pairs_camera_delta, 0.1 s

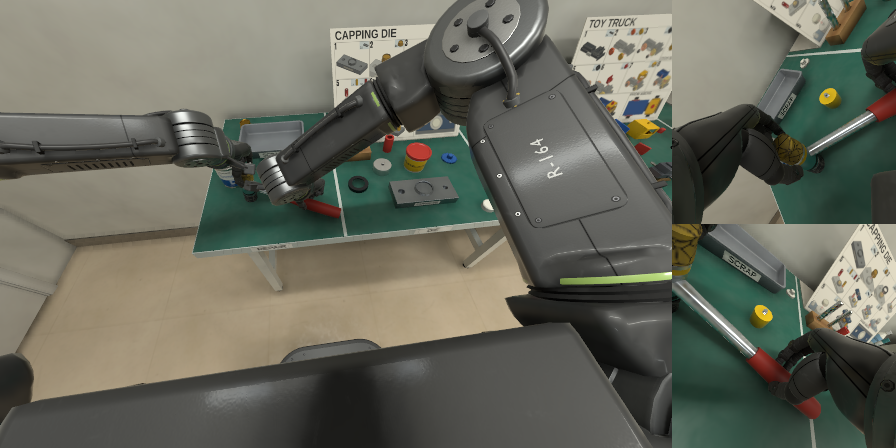R -75 -59 580, 0 55 84, 27 -80 53, 19, tips 13 22 104, 21 54 106, 6 54 105, -9 36 47, -18 35 43. L -218 -119 547, -15 50 85, -14 85 -52, 27, tips 13 -12 104, 13 -66 105, 5 -37 62, -8 -34 53, -18 -33 48. Base. Camera 489, 0 -55 -84

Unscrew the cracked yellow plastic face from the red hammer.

R: position x=+0 y=+1 z=+2 rotation rx=+0.0 ry=+0.1 rz=+0.0 grip=-15 thumb thumb_x=+3 thumb_y=+18 thumb_z=-6 index index_x=-1 index_y=-9 index_z=-3 middle middle_x=-1 middle_y=-7 middle_z=-3 ring ring_x=+0 ring_y=+0 ring_z=+0 little little_x=+1 little_y=-1 little_z=+1 | L: position x=-1 y=+0 z=+0 rotation rx=-4.6 ry=+15.4 rz=+26.1 grip=-1 thumb thumb_x=+0 thumb_y=+0 thumb_z=+0 index index_x=+0 index_y=+0 index_z=+0 middle middle_x=+0 middle_y=+0 middle_z=+1 ring ring_x=+0 ring_y=+0 ring_z=+2 little little_x=+0 little_y=+0 little_z=+3 | base forward=+0 left=+0 turn_left=+0.0
